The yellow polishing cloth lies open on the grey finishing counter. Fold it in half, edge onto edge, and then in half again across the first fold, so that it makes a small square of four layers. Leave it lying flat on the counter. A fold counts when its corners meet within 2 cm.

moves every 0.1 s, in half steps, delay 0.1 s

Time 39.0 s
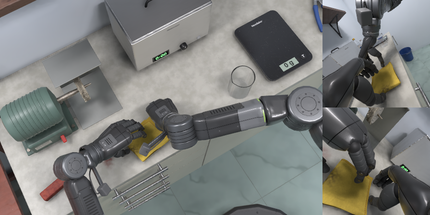C569 R482771342502600505446497584032t515523624i521570626m504570625r488571621l473573609e574719332 L464767325534591522433540437056t515489624i521418626m504418626r487417622l473415609e459757236

L516498513
L515498511
L515498511
L515496511
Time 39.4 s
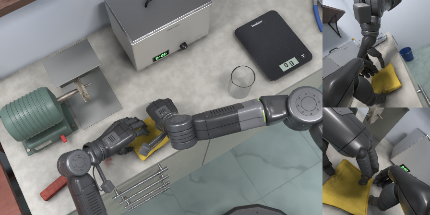C569 R482771342502600505446497584032t515523624i521570626m504570625r488571621l473573609e574719332 L466768328534591522433540437056t515489624i521418626m504418626r487417622l473415609e459757237

L515498511
Rt501500501 L512498508t499500500
L510498505
L508498503
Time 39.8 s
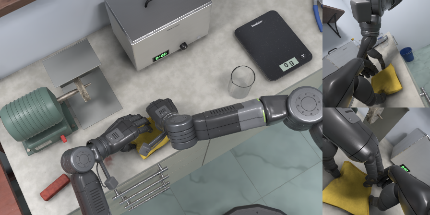C569 R482771342502600504446497584031t515524624i521570626m504570625r488571621l473573609e574719332 L468768330534591522433540437056t515489624i521418626m504418626r487417622l473415609e460758239

Rt501499500
Lt500499500
hold
hold
R503486503 L498496494
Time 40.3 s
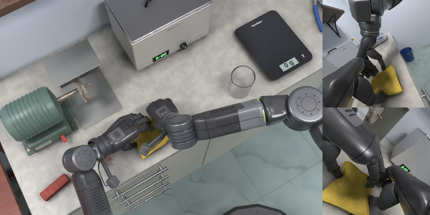C569 R482771342502600504446497584031t515523625i521570626m504570625r488571621l473573609e574719332 L469768330534591522433540437056t515489624i521418626m504418626r487417622l473415609e460758239

R499472508t501499500i500501500m500501500r500501500 L491492489
R489464518501500504500t500499500 L486488483
R480470520501498510500t499498500i500502500m500502500r500502500l500502500 L484484482
R479480521500494518500m500502500r500502500 L486480483
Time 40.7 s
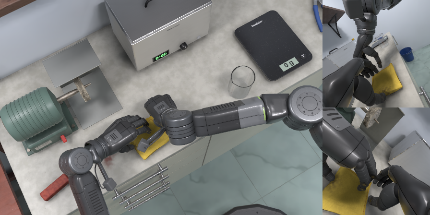C569 R480767345500600505446496584033t516522625i521571626m504571625r488571622l473573609e573717332 L466767328534591522433540437056t515488624i521418626m504418626r487417622l473415609e460757238

R484488519501490528500i500502500m500502500r500502500l500502500 L490476488
R489492518499488535500t500498500i500502500m500503500r500502500l500503500 L490476498498500501500
R493494514500488537500m500502500l500502500 L492478509497500505500
R495498512499488535500t500496500i500503500m500503500r500503500l500503500 L494484521495500507500
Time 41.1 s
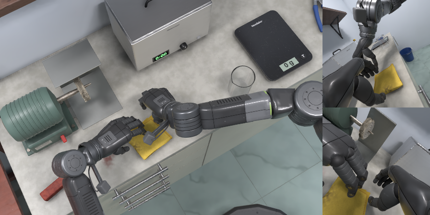C569 R476765348481598504442486580038t515521625i521573626m504574625r488574622l473576610e578719336 L464763327534591522433540437056t515488624i521418626m504418626r487417622l473415609e458755237

R495500510500490534500t500498500i500502500m500501500r500502500 L495490525495500507500
R495500510499490530500t500497500i500503500m500503500r500503500l500503500 L497494524495500504500
R497498505498492525500m500502500 L497496518495500504500
R501498504499494514500
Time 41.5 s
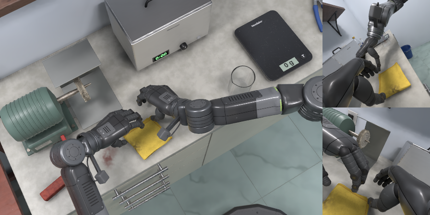C569 R473765351461592501441473576044t515518625i521576626m504577625r488577622l473579610e586724341 L462761331531593519432535436056t515488624i521418626m504418626r487417622l473415609e459751243

R503496500501498507500
hold
R502498499
hold
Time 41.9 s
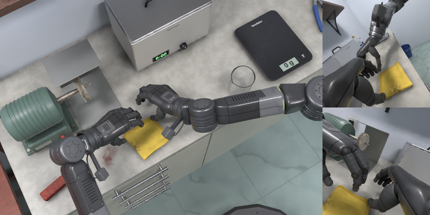C569 R473765351456590501441471575045t515517625i521577626m504577625r488578622l473580610e588726342 L462761332530594518432534436056t515488624i521418626m504418626r487417622l473415609e459750245

R504498502498506501500 L505500503501502502500t500499500m500501500r500503500l500504500
R508498503497516505500 L512502508506502500500t500494500i500502500m500502500
R511500504497526508500 L516508513507504499500t500498500m500503500r500502500l500502500
R512502505496530511500 L518512511507504499500t500495500i500505500m500506500r500505500l500504500
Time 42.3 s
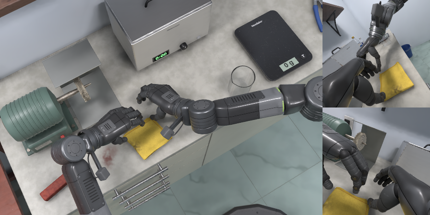C569 R474765352454589503447470579046t515517625i521577626m504578625r488578622l473580610e588727342 L463762333530593520431535437052t515486624i521419626m504419626r487420622l473419609e459750245

R510504505496530511500 L513516510i500505500
R511510506498526510500 L510520505t500499500i500501500m500501500
R508516503498518507500 L504522502t500494499i500503499m500502499
R507522502500510503500 L503520500t500499500i500502500r500502500l500502500
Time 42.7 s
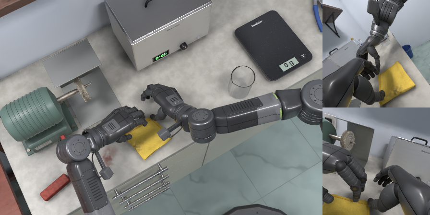C569 R475766353450586510465469589046t515517625i521577626m504578625r488578622l473580610e587730341 L465766335531593521430537439045t515483624i521423626m504423626r487424622l473422609e461753246

R503518500 L503512500t500496500i500504500m500503500r500506500l500506500
R503510500 Lt500502500i499500500m500500501r500499500l500499500
R502502499 L503500497t500502500i500499500m500499500r500498500
R497502497 Li500499500
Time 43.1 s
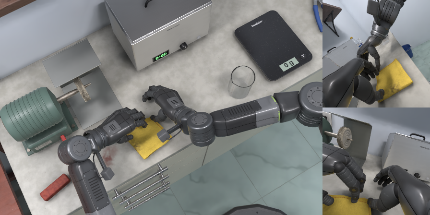C569 R475769353449585511468469590045t515517625i521577626m504578625r488578622l473580610e586733340 L465768335530593521430537439040t515480624i521425625m504425626r487426622l473424609e461754246

R493502492t499498500 Lt500503501l500499500
R492502491
R492500491
R492500491t499497500 Lt501504500
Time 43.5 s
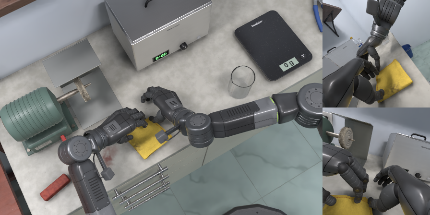C569 R474769352449586511468469590044t515518624i521577626m504578625r488578622l473580610e585733339 L465768335530593521430537439040t515480624i521425625m504424625r487424622l472422609e461754246

R493500492t499496500
R498500494
R499500496t499496500 Lt501505501
Rt499496500
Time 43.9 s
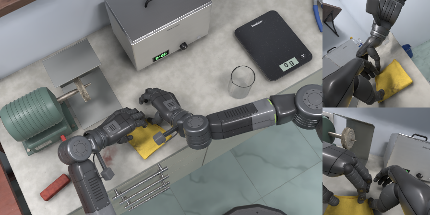C569 R473769351449586511468469590045t515518624i521577626m504578625r488578622l473580610e583733339 L465768335530593521430537439041t515481624i521425625m504424625r487424622l472422609e461754246

Rt499496500
Rt500496500
hold
Rt500496501 Lt500505500
R503502497t499496501 L504502502495500507500
L505504503489500515500t500501500i500502500m500502500r500502500l500502500
R502504499 L505504503484500519500t500497500m500501500r500505500l500506500
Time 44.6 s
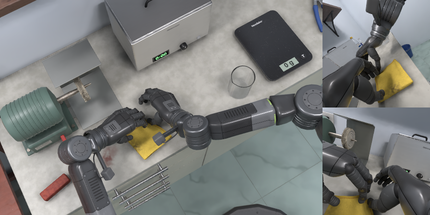C569 R473769351449585511468469590045t515517624i521577626m504578625r488578622l473580610e583733338 L465768335529593521430536439041t515481624i521425625m504424625r487424622l472422609e461754246

L503506500484500519500t500499500i500502500m500502500r500503500l500502500
Rt498495500 L503504500484500519500m501500500r500504500l500505500
L502504499486500517500t500496500i500503500m500502500r500504500l500504500
L502504499486500515500t500495499i500504499m500502500
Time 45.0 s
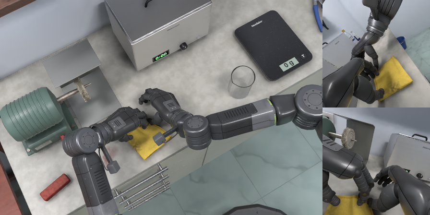C569 R473769351449585511468469590045t516517625i521577626m504578625r488578622l473580610e583733338 L465770335517598510426520436036t515478624i521427625m504426625r487428622l472426609e461750249

L502504499488500513500t500495499i500504499l500502500
L503502500489500512500t500496500i500504500m500503500r500502500l500502500
L506500500492500512500
Rt498495500 L506500500494500508500r500502500l500502500
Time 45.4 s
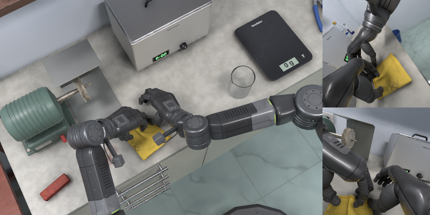C569 R472769351449585511468469590046t515517624i521577626m504578625r488578622l473580610e583733338 L464771335508600502425507434028t516473623i521431625m504428625r487432622l472430609e461748251

Lt500497499i500503499m500503499r500503500l500503500
Lm500503500r500504500l500504500
Lt500499500i500502500
Lt500502501i500500501
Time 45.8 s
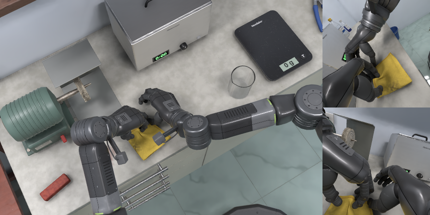C569 R472769351449585511468469590046t515516624i521577626m504578625r488578622l473580610e583733338 L464771335504600499425502434022t515470623i521434624m504431625r487436622l472434609e461747252

Lm500501500
Lm500502500r500501500l500501500
Rt497495501
L502498499498500504500r500501500l500501500
L503498500492500509500r500501500
Rt497495500 L503496500488500513500
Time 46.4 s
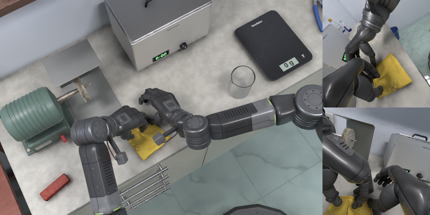C569 R472769351449585511468469590046t515516625i521577626m504578625r488578622l473580610e583733338 L464771335504600499425502434023t515471624i521434625m504432625r487438622l472436609e461747252

L499496498488500513500i500501500l500501500e500476513
L496496495489500515500
L493496492490500513500
L494496490489500512500
